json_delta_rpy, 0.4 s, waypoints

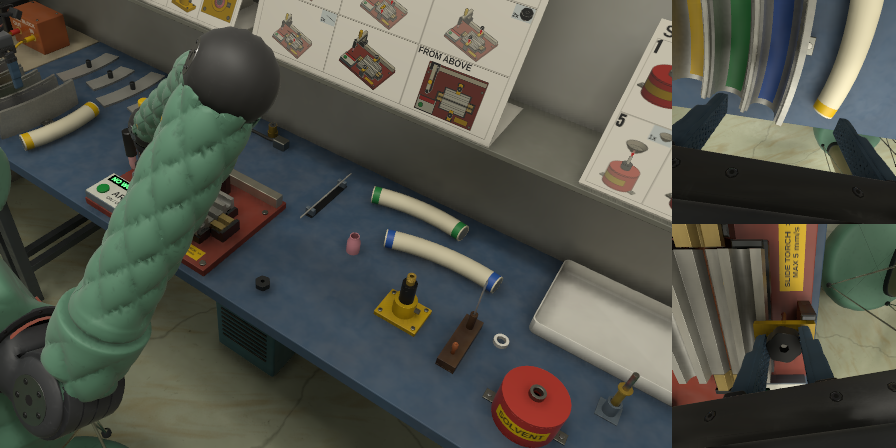R 486 36 101, 0 1 -100, -96 -27 0, 31. L 507 651 167, 0 0 -100, 0 -100 0, 110. Camera -112 -808 992, 62 40 -68, 60 -79 8

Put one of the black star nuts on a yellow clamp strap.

{"right": {"position": {"x": 0.3, "y": 0.1, "z": -2.2}, "rotation": {"roll": -0.5, "pitch": 0.4, "yaw": -11.3}, "grip": 0.39}, "left": {"position": {"x": 0.5, "y": 0.2, "z": -0.3}}}
